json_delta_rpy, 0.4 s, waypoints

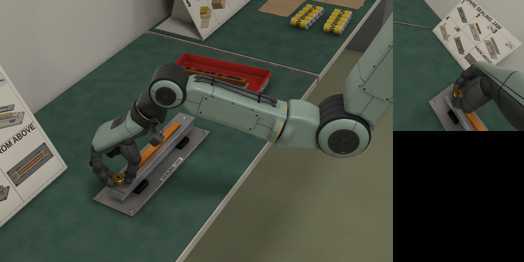R 539 402 919, 0 0 -100, 77 64 0, 18, tips 18 38 148, 31 74 150, 8 75 150, -14 51 68. Camera -263 871 1737, 60 -52 -61, -68 -74 -4

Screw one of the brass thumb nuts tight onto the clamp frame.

{"arm": {"position": {"x": 0.8, "y": -0.5, "z": 0.9}, "rotation": {"roll": 0.0, "pitch": 0.0, "yaw": -2.6}, "grip": 0.03, "thumb": {"thumb_x": 7.0, "thumb_y": 20.0, "thumb_z": -6.0}, "index": {"index_x": -1.7, "index_y": -8.7, "index_z": -2.7}, "middle": {"middle_x": -1.0, "middle_y": -11.0, "middle_z": -4.0}, "ring": {"ring_x": 0.1, "ring_y": -0.8, "ring_z": 0.5}}}
